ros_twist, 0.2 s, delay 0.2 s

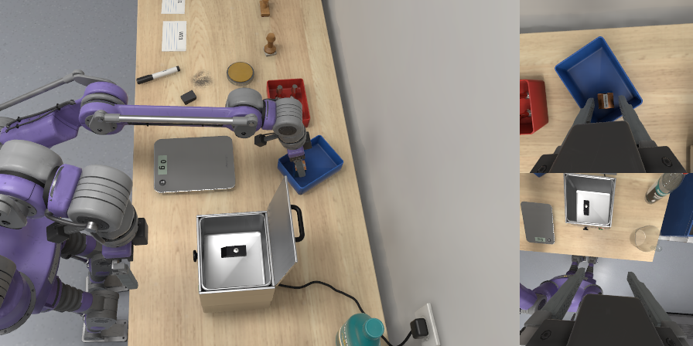R 330 -251 413, 0 0 -100, 0 -100 0, 80. L 705 108 55, 23 1 -97, 4 -100 0, 46. Camera 483 -554 1272, 8 46 -88, 100 -9 4

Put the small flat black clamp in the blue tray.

right_twist: {linear: {x: 0.000, y: 0.000, z: 0.000}, angular: {x: 0.00, y: 0.00, z: 0.00}}
right_gripper: {position: 0.080}
left_twist: {linear: {x: -0.106, y: -0.109, z: 0.170}, angular: {x: -0.01, y: -0.07, z: -0.03}}
left_gripper: {position: 0.046}
